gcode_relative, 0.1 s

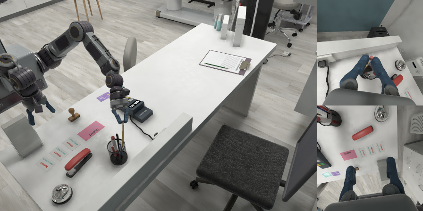R 367 -19 316, 0 0 -100, 0 -100 0, 72. L 562 208 229, 67 -48 -56, -49 -86 13, 6. Base. Camera 1169 -230 962, -50 55 -67, 76 64 -4

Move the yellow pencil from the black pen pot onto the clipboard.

T2 G91 G1 X1.5 Y2.3 Z19.1 A0.0 B0.0 C0.0 S0.0
